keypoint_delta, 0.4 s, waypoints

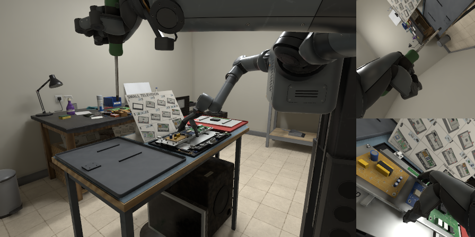R 59 334 1083, 5 100 -3, -78 6 62, 96, tips 17 -9 122, 30 110 120, 6 109 124, -18 112 118. L -190 -83 391, -98 12 -12, 11 -13 -99, 0, tips 23 -35 94, 25 -44 66, 6 -38 65, -13 -38 60. Base. Camera 370, 0 22 98, 100 1 0

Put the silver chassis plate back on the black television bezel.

R499500496494501512510499496t501540503i498473508m500475501r500495501 L501500500499499499499499499t499499500i500499498m500495501r500500500 B500500500
